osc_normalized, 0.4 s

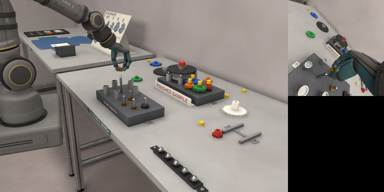R 426 121 149, 0 0 -100, 98 18 0, 12, tips 13 26 104, 17 52 105, 3 51 105. Base. Camera 205 -860 457, 28 87 -40, 95 -31 0

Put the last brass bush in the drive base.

[-0.005, -0.003, -0.049, 0.000, 0.000, 0.000, 1.00, 0.000, 0.000, 0.000, 0.000, 0.000, 0.000, 0.000, 0.000, 0.000, 0.000, 0.000, 0.000]
